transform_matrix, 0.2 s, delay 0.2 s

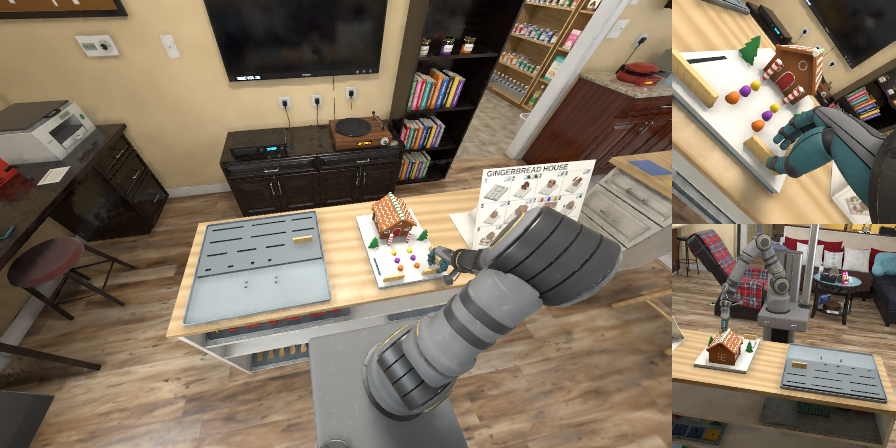R 330 -240 903, 2 -1 -100, 100 7 2, 19, tips 12 22 105, 20 53 105, 6 53 106. Base. Camera 15 145 1554, 64 -11 -76, -17 -98 0
matrix: -0.066 0.998 0.017 0.330 0.998 0.066 -0.010 -0.240 -0.011 0.016 -1.000 0.903; gripper: 0.019; thumb: 0.012 0.022 0.105; index: 0.020 0.053 0.105; middle: 0.006 0.053 0.106
base: 0.000 0.000 0.000

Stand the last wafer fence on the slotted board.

matrix: -0.067 0.998 0.016 0.330 0.998 0.067 -0.009 -0.240 -0.010 0.015 -1.000 0.915; gripper: 0.021; index: 0.020 0.056 0.105; middle: 0.006 0.056 0.106
